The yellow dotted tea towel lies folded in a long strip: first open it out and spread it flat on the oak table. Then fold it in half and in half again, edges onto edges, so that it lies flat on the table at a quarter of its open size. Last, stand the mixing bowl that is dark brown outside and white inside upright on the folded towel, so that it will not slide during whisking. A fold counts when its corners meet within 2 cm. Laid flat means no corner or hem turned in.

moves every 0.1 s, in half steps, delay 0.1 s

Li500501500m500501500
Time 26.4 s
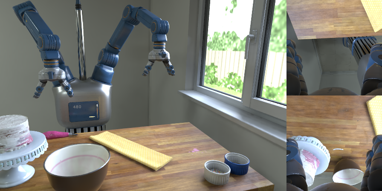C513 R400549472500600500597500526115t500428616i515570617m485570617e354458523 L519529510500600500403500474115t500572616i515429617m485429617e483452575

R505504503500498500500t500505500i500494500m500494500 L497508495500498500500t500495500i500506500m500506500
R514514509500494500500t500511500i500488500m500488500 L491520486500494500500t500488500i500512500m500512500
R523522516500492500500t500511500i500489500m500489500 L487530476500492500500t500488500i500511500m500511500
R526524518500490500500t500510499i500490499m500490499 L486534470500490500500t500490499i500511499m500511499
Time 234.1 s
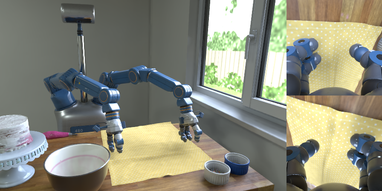C513 R471601448516594469465535587047t500464616i515534617m485534617e405541516 L556601472516594471538467414048t500536616i515466617m485465618e493537542

R477510548526510510500 L487510548526512512500
R478510542524510510500 L488512544522512511500
R481512537521508509500 L491510539519510508500
R484508533519506508500 L492508533517508508500
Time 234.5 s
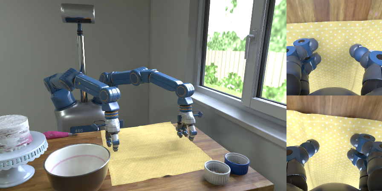C513 R466603458506599487470514594047t500464616i515534617m485534617e405541516 L553603482506599487532486406048t500536616i515466617m485465618e495539543

R487506528515506508500 L492506527515508508500
R491506522511504505500 L493506523513506505500
R495504513508502502500 L496504516
R495500505
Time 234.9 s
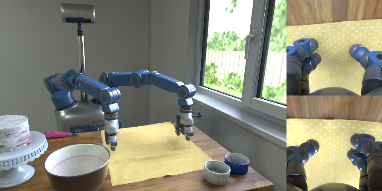C513 R464605464501600498474502596047t500464616i515534617m485534617e405542516 L552605488501600498527498404048t500536616i515466617m485465618e496543543

hold
R500498500
hold
hold
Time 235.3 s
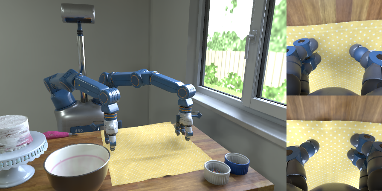C513 R463605465501600500474501597047t500464616i515534617m485534617e405542515 L551605489501600499526499404048t500536616i515466617m485465618e496543543

hold
hold
L498500500
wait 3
R494514501 L502514509
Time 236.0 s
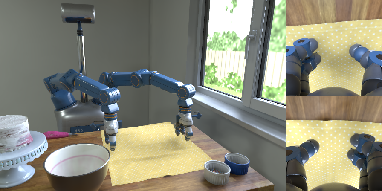C513 R463605465501600500474501597047t500464616i515534617m485534617e405542516 L551605489501600499526499404048t500536616i515466617m485465618e496543543

R487528501500498500500 L503528515500498502500
R485528501500496502500 L503528515
R490520500 L504520511500498500500
R494510501 L503510507
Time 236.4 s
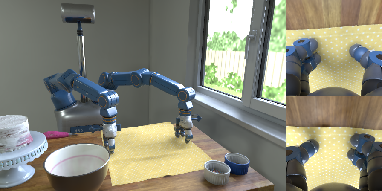C513 R461609465500600500473500596047t500464616i515534617m485534617e403542514 L552610491500600499527499404048t500536616i515466617m485465618e496542544

hold
Ri500501501
Lm501498500
Rt500503500i501498501m501498500 Lt500498500i500502500m501502500
Rt500505500i501496500m501495500 Lt500496500i500504500m501504500
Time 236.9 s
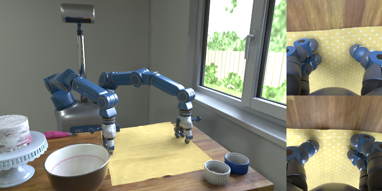C513 R460610465500600499472501596047t500464616i515534617m484534617e402541514 L552610492500600499528499404047t500536616i515466617m484467617e496542544

Rt500505500i501496500
Rt500505500i500495500m500495500 Lt500496500i500504500m501504500
Rt500505500m500495500 Lt500496500i500504500m500504500
Rt500505500i500496500m500495500 Lt500496500m500504500
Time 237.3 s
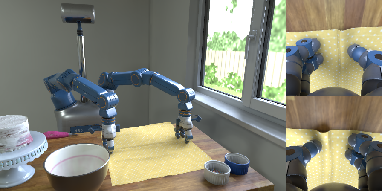C513 R460610465500600499472501596038t500469616i515530617m485529617e402541514 L552610492500600499528499404040t500533615i515470617m484470617e496541544

Rt500505500i500496500m500495500 Lt500496500i500504500m500504500
Rt500505500i500496500m500495500 Lt500496501m500504501
Rt500505500i500496500m500495500 Lt500496501i500504501m501504501
Rt500505500i500496500m500495500 Lt500496500m501505500
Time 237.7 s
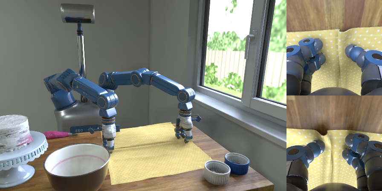C513 R460610464500600499472501596028t500475616i515526617m485524617e402541514 L552610491500600499528499404032t500529616i515474617m484474617e496541544

Rt500505500i500496500m500495500 Lt500495500i500504500m501505500
Rt500505500i500496500m500495500 Lt500495500i500505500m500506500
Rt500505500i500496500m500495500 Lt500495500i500505500m500505500
Rt500505500i501496500m500495500 Lt500495500i500505500m500506500
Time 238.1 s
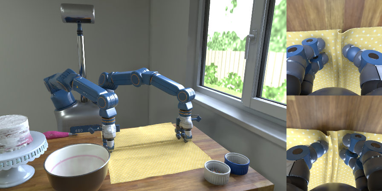C513 R460610464501600499472501596017t500480616i515521617m485519618e402541514 L552610492500600499528499404022t500524616i515478617m484480618e496541544

Rt500505500i501496500m500494500 Lt500495500i500505500m500506500
Rt500505500i500496500m500493502 Lt500495500i500505500m500506500
Rt500505500i500496500m500493502 Lt500495500i500505500m500507503
R500508500t500505500i500496500m500493501 Lt500495500i500506501m500507502
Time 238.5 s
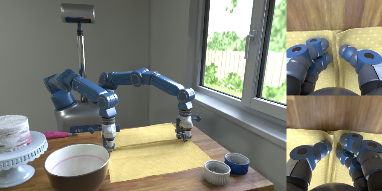C513 R460610465501600499472501596007t500486616i515517617m485513619e402541514 L552610492500600499528499404011t500518616i515483618m484486618e496541544

Rt500505500i500495502 Lt500495500i500507503
Rt500505500i500494503m500496499 Lt500495500i500507501m500498499
Rt500505500i500493502 Lt500495500i501507499
Rt500505500 Lt500494500i501500499
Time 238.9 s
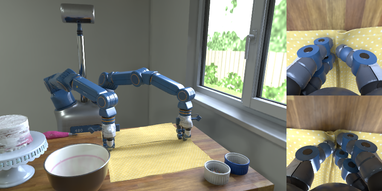C513 R460609465501600499472501596000t500491616i515512620m485507619e402541514 L552609492500600499528499404000t500513616i514491620m484492619e496541544

R500512498500500500500i500501499 Lt500494500i501498500
Rt500503499 Lt500494500
Rt500503498i500499500m500501500 Lt500497499i501500500m500501501
Rt500505497i500497500m500498499 Lt500497497i500504498m500504500
